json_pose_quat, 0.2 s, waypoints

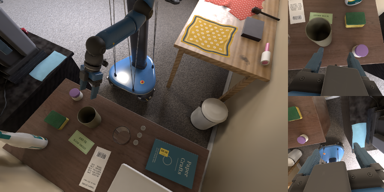R 683 -216 1145, 0 0 -100, 0 -100 0, 94. L 642 139 988, 58 -8 -81, -22 -97 -6, 68. Camera 790 501 1566, -39 -18 -90, -46 89 2
{"right": {"position": [0.683, -0.216, 1.145], "rotation": [0.000, 1.000, 0.000, 0.000], "gripper": 0.094}, "left": {"position": [0.642, 0.139, 0.988], "rotation": [0.004, 0.944, -0.113, 0.308], "gripper": 0.068}}

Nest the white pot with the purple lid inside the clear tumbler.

{"right": {"position": [0.683, -0.216, 1.144]}, "left": {"position": [0.629, 0.099, 0.968], "rotation": [0.010, 0.943, -0.115, 0.311]}}
